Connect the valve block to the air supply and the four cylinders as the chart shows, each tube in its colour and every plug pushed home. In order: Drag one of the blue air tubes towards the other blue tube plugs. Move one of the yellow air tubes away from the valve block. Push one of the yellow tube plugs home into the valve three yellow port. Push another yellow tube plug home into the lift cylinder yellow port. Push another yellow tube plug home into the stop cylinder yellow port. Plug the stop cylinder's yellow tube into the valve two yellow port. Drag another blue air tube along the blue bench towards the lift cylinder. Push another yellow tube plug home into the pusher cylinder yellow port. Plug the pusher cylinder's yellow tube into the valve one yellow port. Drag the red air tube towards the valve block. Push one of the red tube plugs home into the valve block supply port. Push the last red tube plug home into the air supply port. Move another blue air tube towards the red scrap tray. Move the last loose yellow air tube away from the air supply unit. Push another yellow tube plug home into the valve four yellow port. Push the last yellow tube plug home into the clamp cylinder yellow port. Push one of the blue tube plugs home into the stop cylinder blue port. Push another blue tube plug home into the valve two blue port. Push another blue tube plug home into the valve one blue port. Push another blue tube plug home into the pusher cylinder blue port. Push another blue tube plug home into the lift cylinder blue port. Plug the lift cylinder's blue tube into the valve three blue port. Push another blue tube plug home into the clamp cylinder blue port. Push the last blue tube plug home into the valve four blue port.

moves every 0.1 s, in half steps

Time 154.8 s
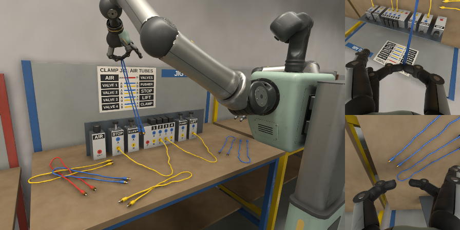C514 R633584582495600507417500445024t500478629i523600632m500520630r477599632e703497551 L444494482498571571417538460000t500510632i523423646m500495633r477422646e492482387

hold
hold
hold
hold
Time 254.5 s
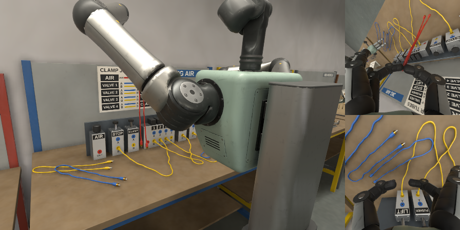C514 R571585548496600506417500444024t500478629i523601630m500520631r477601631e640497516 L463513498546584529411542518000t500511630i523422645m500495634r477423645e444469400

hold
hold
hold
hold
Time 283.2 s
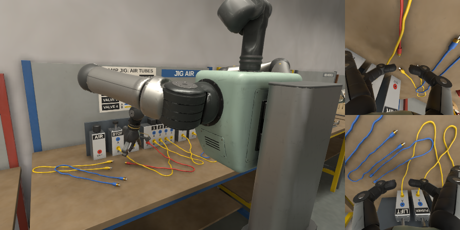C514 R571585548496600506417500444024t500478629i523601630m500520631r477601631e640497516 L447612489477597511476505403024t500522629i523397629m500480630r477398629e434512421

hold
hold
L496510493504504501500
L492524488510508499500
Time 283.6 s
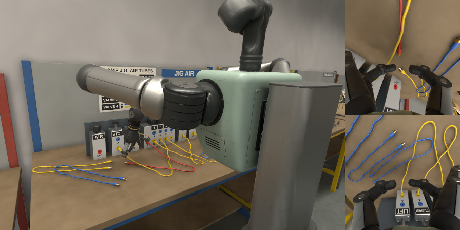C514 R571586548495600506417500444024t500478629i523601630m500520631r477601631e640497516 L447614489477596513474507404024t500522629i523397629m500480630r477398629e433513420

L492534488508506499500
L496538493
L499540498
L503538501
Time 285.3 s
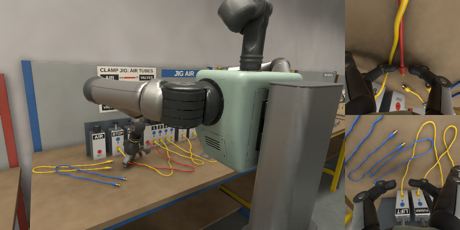C514 R571585548496600506417500444024t500478629i523601630m500520631r477601631e640497516 L447630493477596514472507404022t500521628i523397629m500481630r477398629e436523426

Lm500505500
Lt500497501m500505500
Lm500505500
Lt500497501m500501500
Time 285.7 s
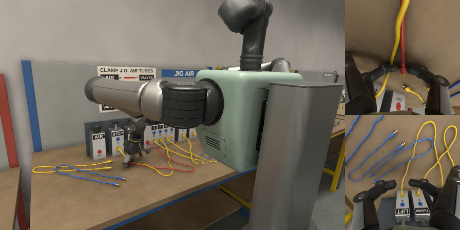C514 R571585548496600506417500444024t500478629i523601630m500520631r477601631e640497516 L447630493476596513472506404015t500517628i523397629m500484631r477398629e437523426

Lt500497501m500499500
Lt500497501m500499500
Lt500497500
Lt500497500
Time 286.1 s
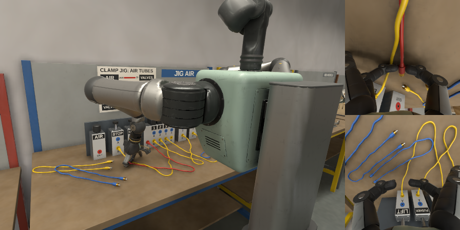C514 R571585548496600506417500444024t500478629i523601630m500520631r477601631e640497516 L447630493476596513472506404013t500514628i523397629m500483630r477398629e437523426

hold
Lt500497501
Lt500499499i500501501m500506498
Lt500492495i500504503m500517491r500505504
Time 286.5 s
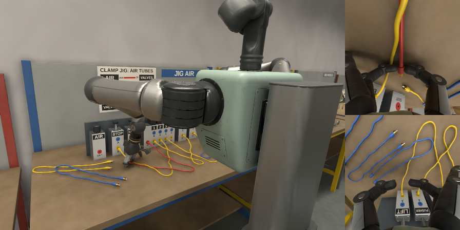C514 R571585548496600506417500444024t500478629i523601630m500520631r477601631e640497516 L447630493476596513472506404011t500512628i523397629m500483630r477398629e437523426

Lt500486490i500506505m500527482r500506505
Lt500484488i500506505m500528479r500506505
Lt500484489i500506505m500527481r500506505
Li500506505r500506505
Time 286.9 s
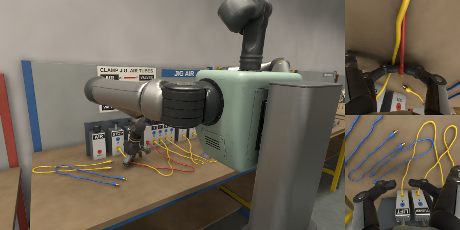C514 R571585548496600506417500444024t500478629i523601630m500520631r477601631e640497516 L447631494477596513472506404006t500511627i523401632m500486628r477404634e437523426

Li500506505r500507505
Li500506505r500507504
Li500495496r500492494
Li500491492r500486489
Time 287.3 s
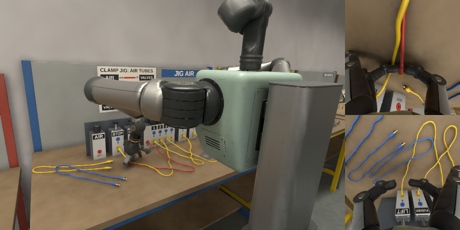C514 R571585548496600506417500444024t500478629i523601630m500520631r477601631e640497516 L447631494477596514472507404006t500511627i523402633m500486628r477410639e436523426

Li500490491
Li500491491m500527481
Li500499499
Li500503503
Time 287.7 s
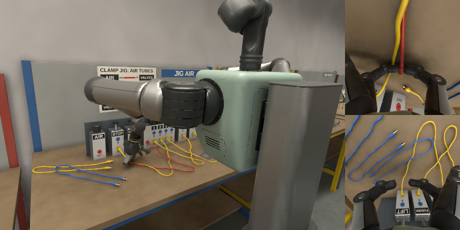C514 R571585548496600506417500444024t500478629i523601630m500520631r477601631e640497516 L447631494477596513472506404006t500510627i523393625m500486628r477397629e437523426

hold
hold
hold
hold
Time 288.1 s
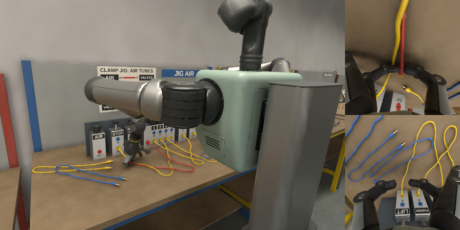C514 R571585548496600506417500444024t500478629i523601630m500520631r477601631e640497516 L447631494476596513472506404006t500510627i523397628m500486628r477397628e437523426

L498480488507502496500
L490456482518508492500
L466442477526522490500
L443440474526536490500
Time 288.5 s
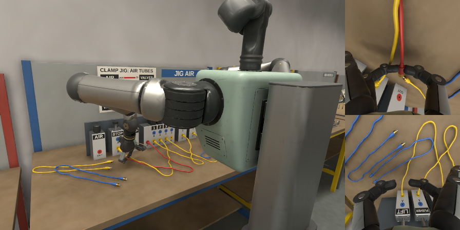C514 R571585548495600506417500444024t500478629i523601630m500520631r477601631e640497516 L443622490484595528462521410006t500511627i523397629m500487628r477396628e429520412

L427452475522546489500e456480375
L416466478515552489500
L413484490508558491500
L412500501502560493500
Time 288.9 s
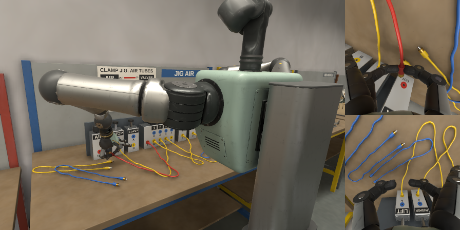C514 R571585548496600506417500444024t500478629i523601630m500520631r477601631e640497516 L425616487506592539432532434006t500511627i523397629m500487628r477396628e422517391

L425516513499550496500
L438524522497538499500
L458524526498522501500
L478516524
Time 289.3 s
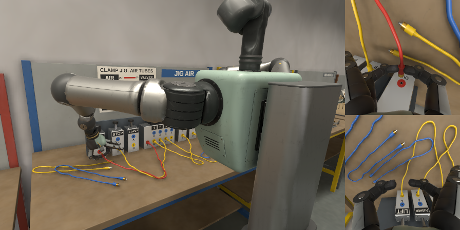C514 R571585548496600506417500444024t500478629i523601630m500520631r477601631e640497516 L413621493516592535419533452006t500511627i523397629m500487628r477396628e424520400

L491508511
hold
hold
hold
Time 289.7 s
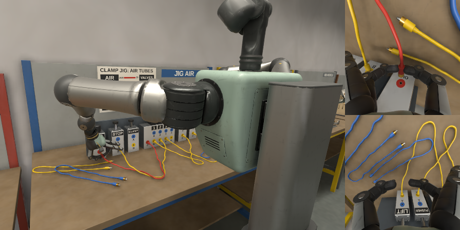C514 R571585548496600506417500444024t500478629i523601630m500520631r477601631e640497516 L412622494516592535419532451006t500511627i523397629m500487628r477396628e425521403

hold
L497498499487508492500
L496496499477516486500
L501494502484512490500
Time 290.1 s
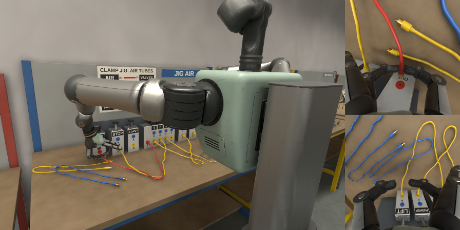C514 R571585548496600506417500444024t500478629i523601630m500520631r477601631e640497516 L412622494524594524417533454006t500511627i523397629m500487628r477396628e428521411

L502496499
hold
L501496496
hold
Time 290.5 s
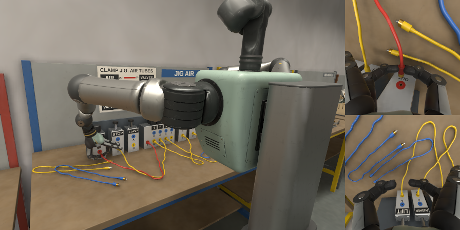C514 R571585548496600506417500444024t500478629i523601630m500520631r477601631e640497516 L412621493524594523417533454006t500511627i523397629m500487628r477396628e429521414

hold
hold
hold
L503498497
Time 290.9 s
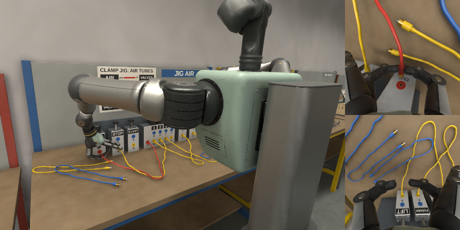C514 R571585548496600506417500444024t500478629i523601630m500520631r477601631e640497516 L412622494524594523417533454006t500511627i523397629m500487628r477396628e429521414

hold
hold
hold
L496498501499500498500
L494496506
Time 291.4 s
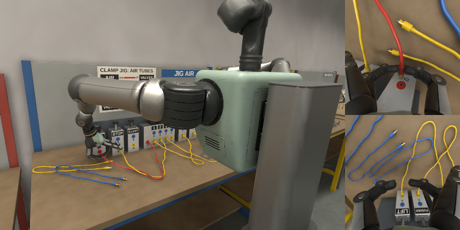C514 R571585548496600506417500444024t500478629i523601630m500520631r477601631e640497516 L412621494525594523418533454006t500511627i523397629m500487628r477396628e430521415

L489498512
L486498517
L489498518500500500500
L490498516
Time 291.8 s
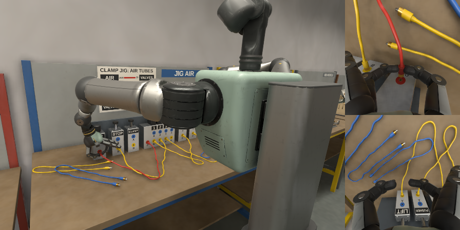C514 R571585548496600506417500444024t500478629i523601630m500520631r477601631e640497516 L409621497525594523418533454006t500511627i523397629m500487628r477396628e433523420

L492498509
L495498506
hold
hold
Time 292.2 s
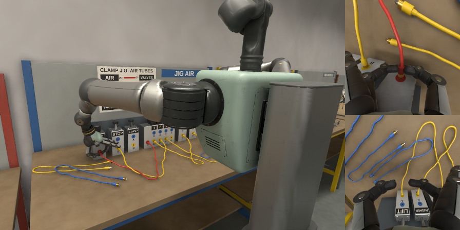C514 R571585548495600506417500444024t500478629i523601630m500520631r477601631e640497516 L408621499524594524418533454006t500510627i523397629m500486629r477396628e434524422

hold
L497496503
L495496506493502498500
hold
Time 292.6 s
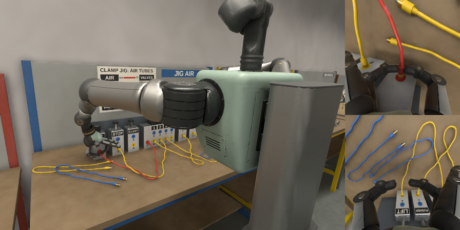C514 R571585548495600506417500444024t500478629i523601630m500520631r477601631e640497516 L408622500524594524418533454006t500510627i523397629m500486629r477396628e434525423

L495496504495502497500
hold
L496496501
L496496501493502498500
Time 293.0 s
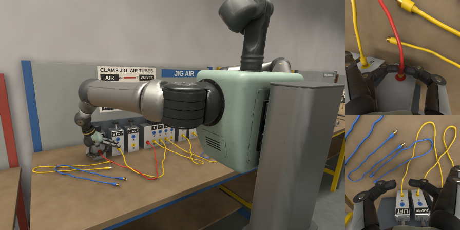C514 R571585548495600506417500444024t500478629i523601630m500520631r477601631e640497516 L408622500523594526418533454006t500510627i523397629m500486629r477396628e434525422

L498496501499500503500
L497496499506498505500
L498494501503498503500
L495494504
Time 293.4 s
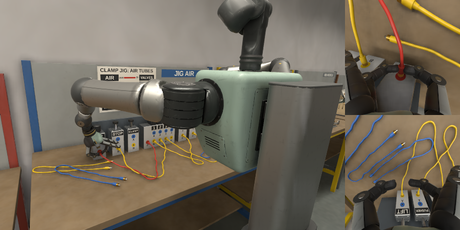C514 R571585548496600506417500444024t500478629i523601630m500520631r477601631e640497516 L408622500520593530418532453006t500510627i523397629m500486629r477396628e430523416

L494494508
L493494511
L490494514
L488494514
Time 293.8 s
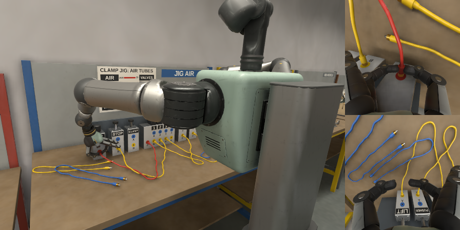C514 R571585548495600506417500444024t500478629i523601630m500520631r477601631e640497516 L407622501520594529418532453006t500510627i523397629m500486629r477396628e432524419

Lr500500499
hold
Lr500501500
hold
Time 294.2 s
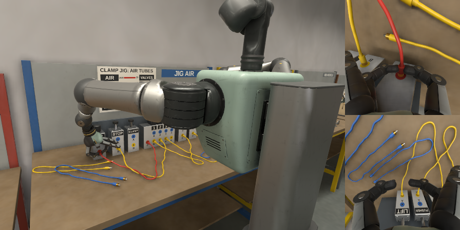C514 R571585548495600506417500444024t500478629i523601630m500520631r477601631e640497516 L407622501519593530417532455006t500510627i523397629m500486629r477397628e431524418

L490494509r500497498
L489494512
L488494514
hold
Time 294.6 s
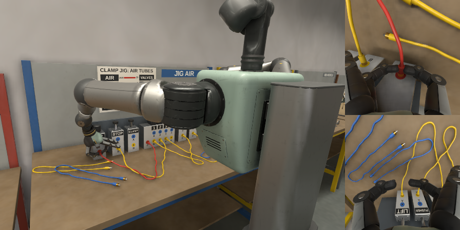C514 R571585548495600506417500444024t500478629i523601630m500520631r477601631e640497516 L407622501519593531416532455006t500510627i523397629m500486629r477394626e432525418

hold
hold
L492494509t500492495m500515492r500501500
L494494506t500500501m500501500r500500501
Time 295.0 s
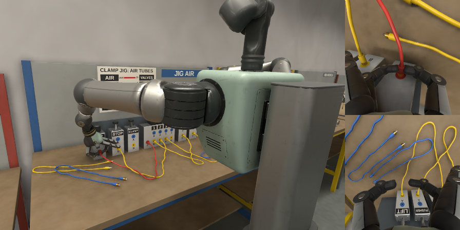C514 R571585548495600506417500444024t500478629i523601630m500520631r477601631e639497516 L407622501519593532416532455006t500510627i523397629m500486629r477395626e431525418

L495494504t500501500
L497494503m500501500
L499494503t500501499m500501499r500501501
L498494501t500501499m500500499
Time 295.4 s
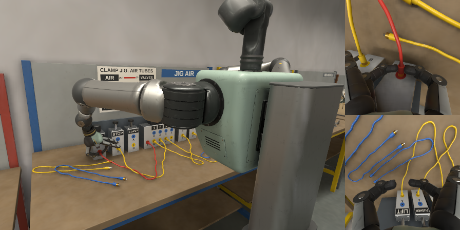C514 R571585548496600506417500444024t500478629i523601630m500520631r477601631e640497516 L407622501519593531417532455010t500512627i523397629m500484630r477395627e431524417

Lt500506500m500497499
L497492499t500510502m500495500r500503503
L499478492497502497500m500494501r500504504
L499460484497510499500m500496501r500502502
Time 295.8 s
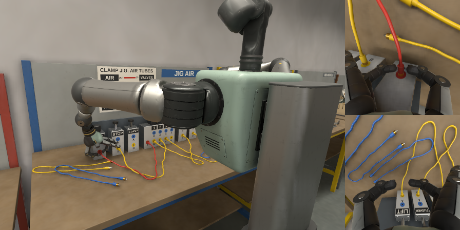C514 R571585548496600506417500444024t500478629i523601630m500520631r477601631e640497516 L407621501519593531417532455019t500518628i523397629m500481629r477396627e430523416

L507450470496524501500t500503501m500499501r500501501
L517446461497540503500m500502501
L526456464499552504500e505470503
L533472471499560504500e507484515
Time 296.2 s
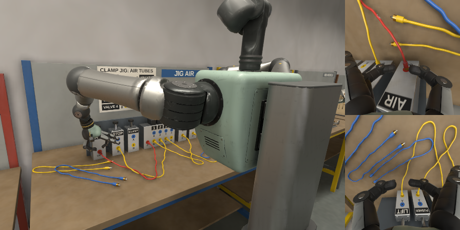C514 R571585548496600506417500444024t500478629i523601630m500520631r477601631e640497516 L410610494524594524406529480025t500522629i523397629m500480631r477398629e429514413

L534484475500562506500e510492520
L534488475502564506500e507492517
L533494473504562505500e509496514
L533494473504562505500e509500516
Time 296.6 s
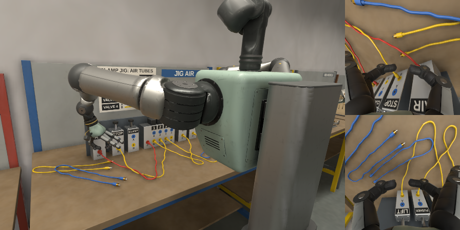C514 R571585548496600506417500444024t500478629i523601630m500520631r477601631e640497516 L417608489529595513407525526024t500522629i523397629m500480631r477398629e430512414

L533496473506564505500e509496514
L534496475506564505500e505494509
L533498473507564502500e504494507
L531498473507562502500e507490510
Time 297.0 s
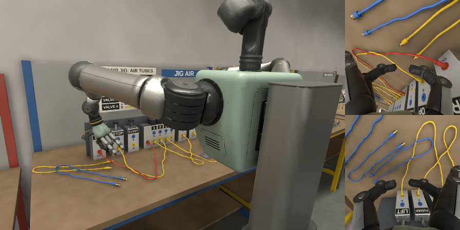C514 R571585548496600506417500444024t500478629i523601630m500520631r477601631e640497516 L424607483530595503429520567024t500522629i523397629m500480631r477398629e430510414

L531498473507562502500e504494505
L534496475509564501500
L534496475508564499500
L532494475508562499500
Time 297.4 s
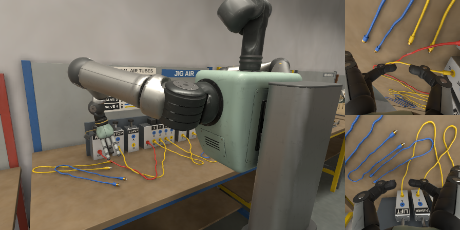C514 R571585548496600506417500444024t500478629i523601630m500520631r477601631e640497516 L431607478528596495469514594024t500522629i523397629m500480631r477398629e431507414

L530494476508560499500e503494503
L528494476508558498500e504496505
L523494480505550496500e504494505
L517494486506540498500e507490510
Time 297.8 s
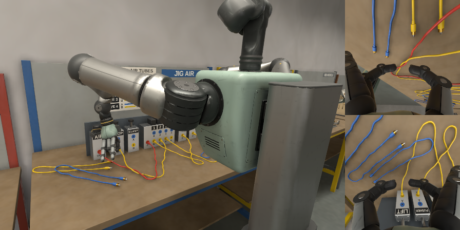C514 R571585548496600506417500444024t500478629i523601630m500520631r477601631e640497516 L436606473526596488511509599024t500522629i523397629m500480631r477398629e431505413

L510498491504528499500
L505498494501520497500
hold
hold
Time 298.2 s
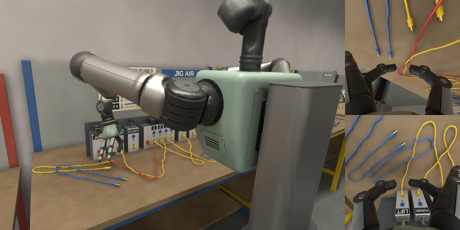C514 R571585548496600506417500444024t500478629i523601630m500520631r477601631e640497516 L438606472525596486527507596024t500522629i523397629m500480631r477398629e432503414

L499500498500500500500
hold
L501498497
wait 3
L501498496
hold
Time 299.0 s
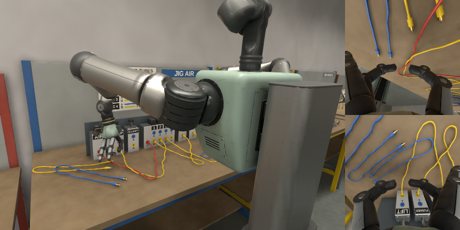C514 R571585548496600506417500444024t500478629i523601630m500520631r477601631e640497516 L438606472525596486527507596024t500522629i523397629m500480631r477398629e432503414

hold
hold
B501503500
B504512500
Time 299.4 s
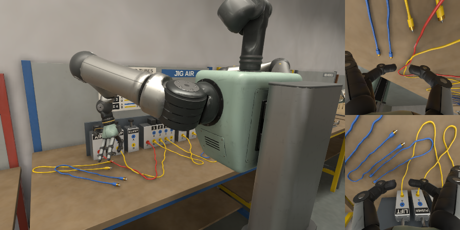C514 R571586548495600506417499444024t500478629i523601630m500520631r477601631e640497516 L437605472525596486527507596024t500522629i523397629m500480631r477398629e432503414

B508526500
B511539500
L487504493 B514549500
L492502494502500499500 B517556500
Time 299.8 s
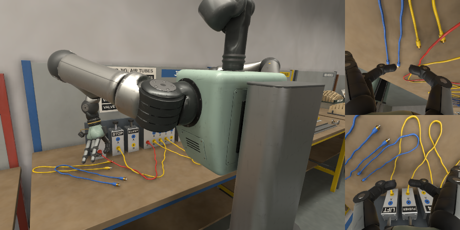C514 R552585542495600506417500444024t500478629i523601630m500520631r477601631e624497511 L419606466525596486527507596024t500522629i523397629m500480631r477398629e417503409

B518559500
B516556500
B515552500
B513546500
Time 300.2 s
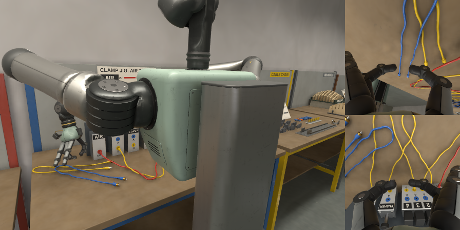C514 R528585535496600506417500444024t500478629i523601630m500520631r477601631e600497503 L394606459525596486527507596024t500522629i523397629m500480631r477398629e392503401

B510534500
B506521501
hold
hold
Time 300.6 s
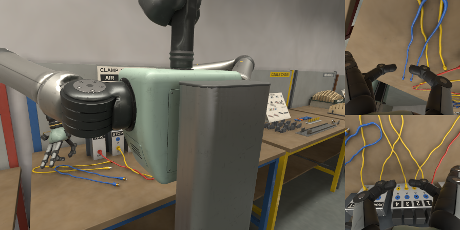C514 R519585532496600506417500444024t500478629i523601630m500520631r477601631e590497500 L386606456526596486526506596024t500522629i523397629m500480631r477398629e381503398

hold
hold
hold
hold
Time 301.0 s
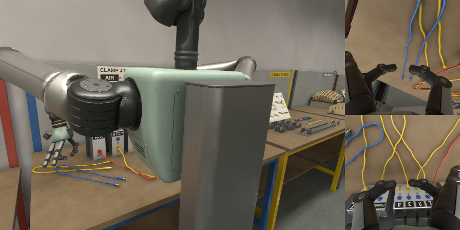C514 R521585533495600506417500444024t500478629i523601630m500520631r477601631e590497500 L388605457525596486527507596024t500522629i523397629m500480631r477398629e382503398

hold
hold
hold
L498518507503502501500
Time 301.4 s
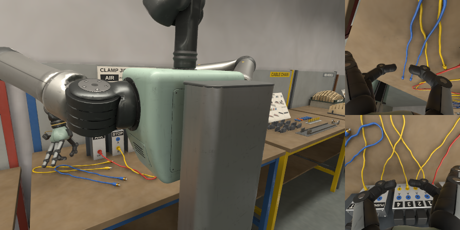C514 R521585533496600506417500444024t500478629i523601630m500520631r477601631e590497500 L387606457525596487527507596024t500522629i523397629m500480631r477398629e382503398

L493540513505504503500e502534518
L495548510503502503500e498544515
L497538503
L499520498
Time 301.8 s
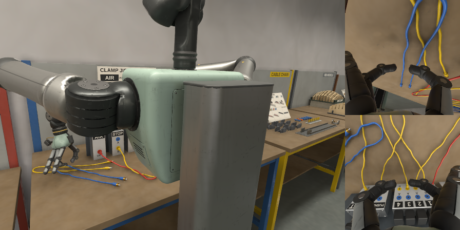C514 R521585533496600506417500444024t500478629i523601630m500520631r477601631e590497500 L386615459523596487528506596024t500522629i523397629m500480631r477398629e381510401

hold
hold
hold
hold
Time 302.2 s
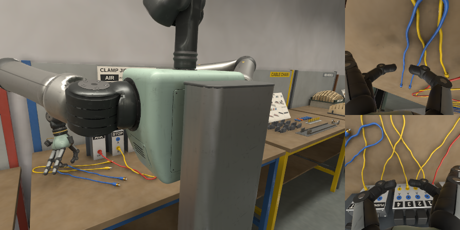C514 R521585533496600506417500444024t500478629i523601630m500520631r477601631e590497500 L386615459523596488528505596024t500522629i523397629m500480631r477398629e381510400

hold
hold
hold
L499500496
hold
